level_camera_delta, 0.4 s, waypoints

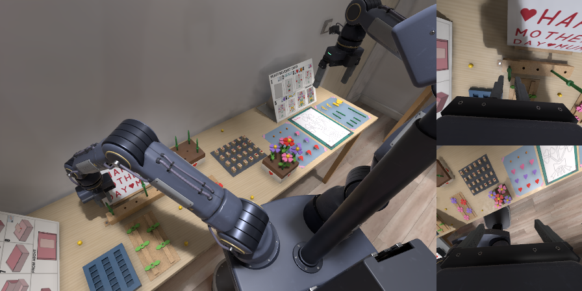R 418 402 710, 0 100 0, 95 0 30, 110. L -396 781 430, 0 100 0, 79 0 62, 24. Base. Camera 924, 3 73 69, 100 -4 0

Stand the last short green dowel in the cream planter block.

R500500500500500500500 L501523500501500500500 B500500500
